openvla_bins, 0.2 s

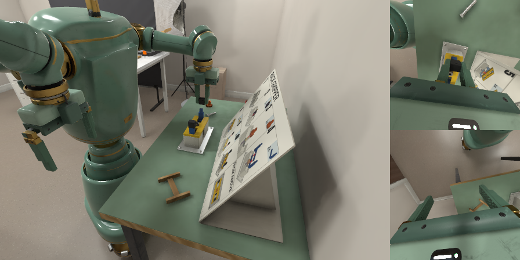R -278 40 457, 0 84 55, 29 -52 80, 110. L 27 -113 763, 1 84 55, 96 16 -25, 24. Base. Camera 1254, -1 -84 -55

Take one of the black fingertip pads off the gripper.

128 128 128 128 128 128 255 134 118 144 128 128 128 0 128 128 128
